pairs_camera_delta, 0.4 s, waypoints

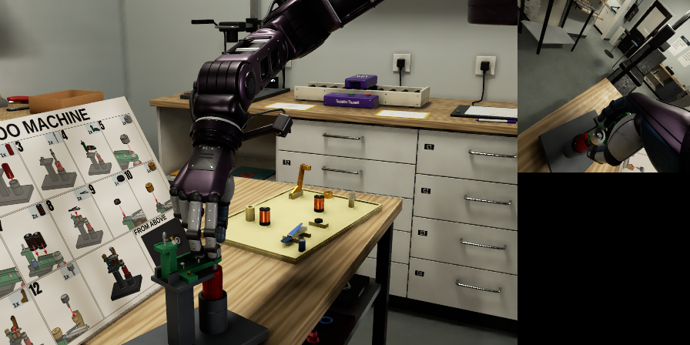R -55 85 701, 1 96 28, -28 27 -92, 37, tips 12 15 105, 20 64 106, 5 64 105, -8 34 50, -18 33 46. Base. Camera 402, 0 -96 -27

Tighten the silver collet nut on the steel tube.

position x=-3 y=+4 z=+0 rotation rx=-0.8 ry=-44.1 rz=-12.5 grip=-4 thumb thumb_x=+1 thumb_y=+4 thumb_z=+0 index index_x=+0 index_y=-3 index_z=+0 middle middle_x=+0 middle_y=-2 middle_z=+0 ring ring_x=+0 ring_y=+0 ring_z=+6 little little_x=+0 little_y=+0 little_z=+4 | base forward=+0 left=+0 turn_left=+0.0
